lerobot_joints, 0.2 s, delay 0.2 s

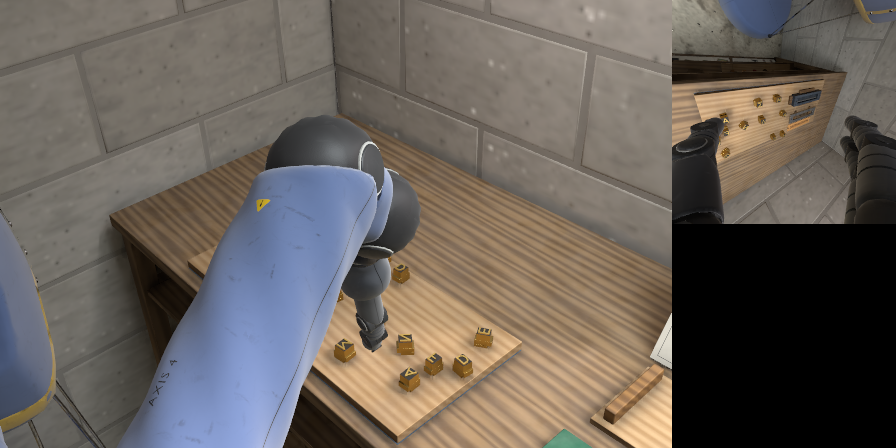R joints 66 88 -42 133 -70 38 48, 502 -337 260, 8 65 -75, -24 75 62, 152, tips 0 -92 177, 15 90 178, -15 90 178. Torso joints 580. Camera 226 -997 829, 33 75 -57, 90 -44 -6
{"j1.pos": 66.3, "j2.pos": 88.3, "j3.pos": -42.3, "j4.pos": 132.9, "j5.pos": -69.6, "j6.pos": 37.9, "j7.pos": 48.2, "grip.pos": 100, "thumb_x.pos": 0.0, "thumb_y.pos": -91.8, "thumb_z.pos": 176.7, "index_x.pos": 15.2, "index_y.pos": 90.2, "index_z.pos": 178.2, "middle_x.pos": -15.2, "middle_y.pos": 90.2, "middle_z.pos": 178.2, "t1.pos": 580.0}

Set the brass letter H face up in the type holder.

{"j1.pos": 78.5, "j2.pos": 84.5, "j3.pos": -53.9, "j4.pos": 133.5, "j5.pos": -69.7, "j6.pos": 38.3, "j7.pos": 47.0, "grip.pos": 100, "thumb_x.pos": 0.0, "thumb_y.pos": -91.7, "thumb_z.pos": 176.7, "index_x.pos": 15.2, "index_y.pos": 90.1, "index_z.pos": 178.2, "middle_x.pos": -15.2, "middle_y.pos": 90.1, "middle_z.pos": 178.2, "t1.pos": 580.6}
